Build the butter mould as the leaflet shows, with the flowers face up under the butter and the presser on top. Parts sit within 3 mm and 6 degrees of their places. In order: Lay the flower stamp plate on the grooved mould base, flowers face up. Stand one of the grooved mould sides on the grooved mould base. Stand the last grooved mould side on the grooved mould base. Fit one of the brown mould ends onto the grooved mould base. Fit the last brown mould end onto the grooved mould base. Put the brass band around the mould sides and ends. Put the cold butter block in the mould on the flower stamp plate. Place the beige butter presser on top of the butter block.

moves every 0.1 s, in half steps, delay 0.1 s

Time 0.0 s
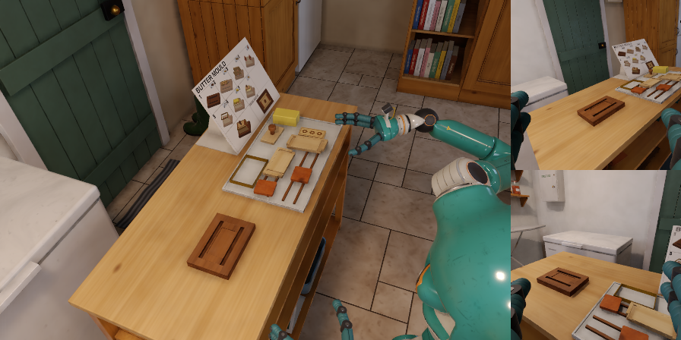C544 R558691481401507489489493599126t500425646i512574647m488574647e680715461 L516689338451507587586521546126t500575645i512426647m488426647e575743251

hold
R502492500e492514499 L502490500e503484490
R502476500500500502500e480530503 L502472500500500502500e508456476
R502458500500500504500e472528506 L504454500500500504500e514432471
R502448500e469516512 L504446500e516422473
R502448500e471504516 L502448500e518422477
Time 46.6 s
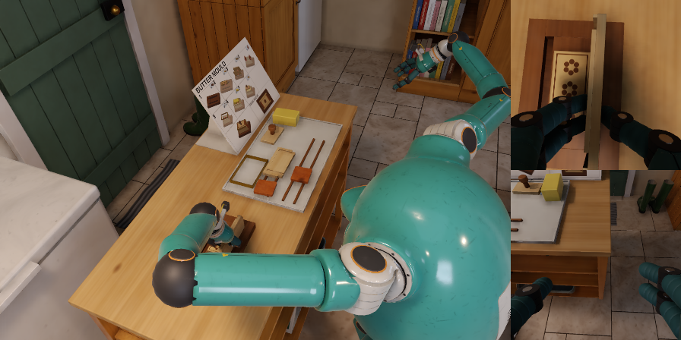C544 R625712584433570524533499594086t500448646i512550647m488551647e671683497 L466738424511593536592504461006t500510644i512488646m488488646e462646338

L500500500
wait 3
L500502500t500479489i500520491m500520491
L500502500498500502500t500491496i500509497m500509497
Lt500501500i500499500m500499500
Lt500502500i500498500m500498500
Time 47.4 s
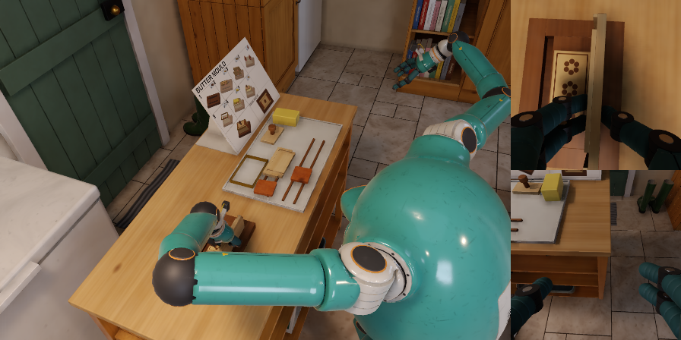C544 R625712584433570524533499594086t500448646i512550647m488551647e671683497 L466738424510593535592505461008t500512645i512487647m488487647e462646339

Lt500502500i500497500m500497500
L500498500t500503500i500496500m500496500
L502470504t500509500i500493500m500493500
L507442515502500498500t500505500i500497500m500497500
L517442539504502498500t500511500i500491500m500490500
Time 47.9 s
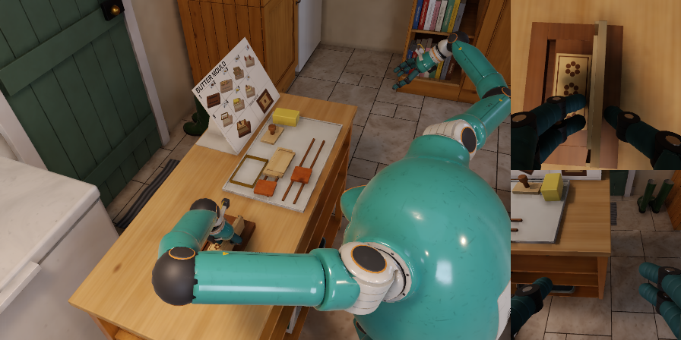C544 R625712584433570524533499594086t500448646i512550647m488551647e671683497 L467732425510593536592504461022t500520645i512481647m488481647e463643338

L530460564506504498500t500517500i500484500m500484500
R500502502 L538476587508504497500t500524500i500477500m500477500e499492568
L541484601510504497500t500524500i500476500m500476500e502494582
L543490603510504497500
L545496601510506497500
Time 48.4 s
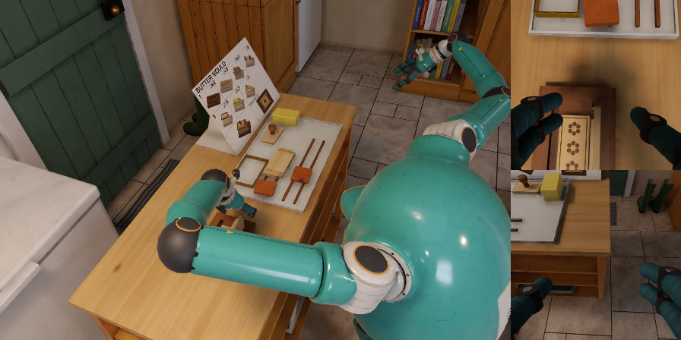C544 R625712584433570524533499594086t500448646i512550647m488551647e671683497 L476725446514590541591505458074t500546645i512456647m488456647e463642352

L545504601510504497500
L545508603510504497500
L547510604510504497500e522526588
L547510604512504497500e528526586
L547508604512504499500
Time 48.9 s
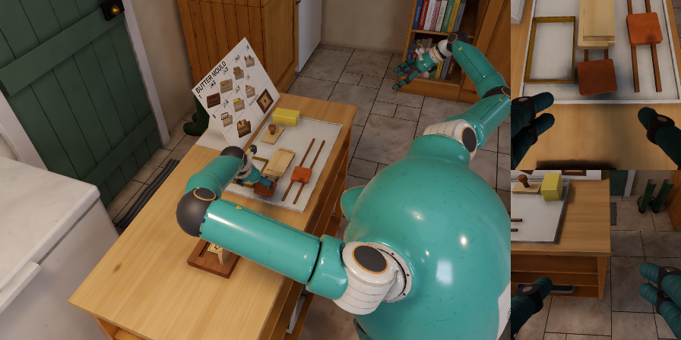C544 R625712584433570524533499594086t500448646i512550647m488551647e671683497 L489727475519586548589506455084t500551645i512450647m488450647e466648376

L545510601510504499500
L543512599510504497500
L541516599512504497500
L539522595510504499500
L540526593510504499500
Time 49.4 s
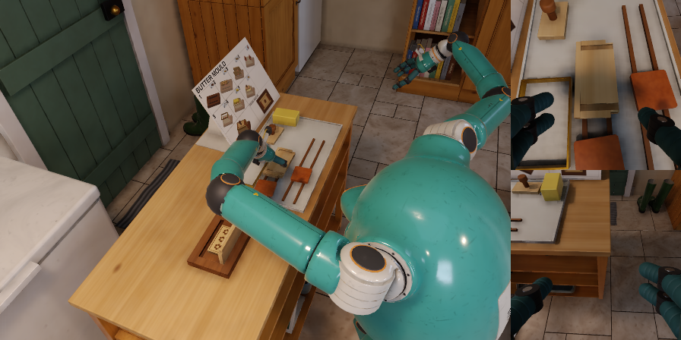C544 R625712584433570524533499594086t500448646i512550647m488551647e671683497 L503731505524580555587508451084t500551645i512450647m488450647e480664401

L540528593510504499500
L538526587510504499500
L524518556508502499500
L507508521
hold
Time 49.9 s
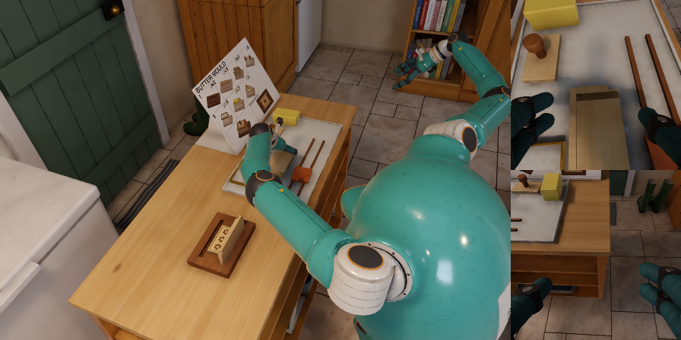C544 R625712584433570524533499594086t500448646i512550647m488551647e671683497 L511736523527576559586509449084t500551645i512450647m488450647e497676414

hold
hold
hold
L498522498
L498544498498500502500
L498548498
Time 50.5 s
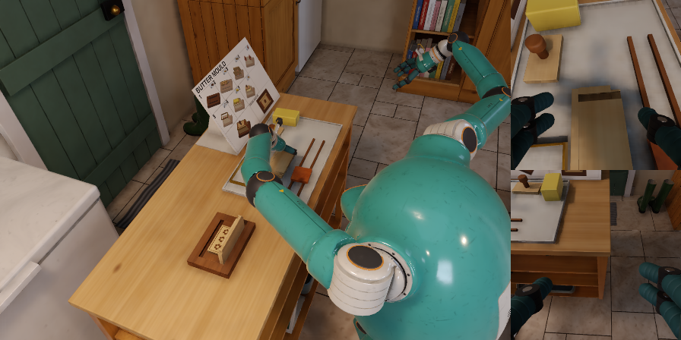C544 R625712584433570524533499594086t500448646i512550647m488551647e671683497 L510739522527575560586510450084t500551645i512450647m488450647e499680415

L500536500
L498530500
L500522500t500494500i500504500m500504500
L500514500t500486500i500511500m500512500
Li500512500
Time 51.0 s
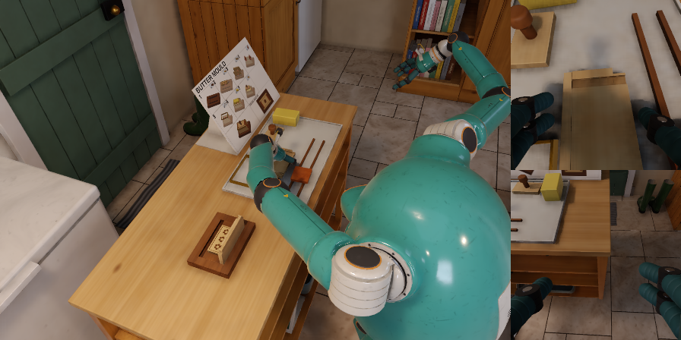C544 R625712584433570524533499594086t500448646i512550647m488551647e671683497 L510748522527576559586510449082t500550645i512451647m488451647e502684416

Lt500502500i500512500m500512500
L500500500t500501500i500502500m500504500
Lt500487499i500508499m500512499
Lt500471495i500516497m500518497
R494498496498500500500t500504500i500496500m500496500 L500496500500498500500t500470493i500518496m500520496
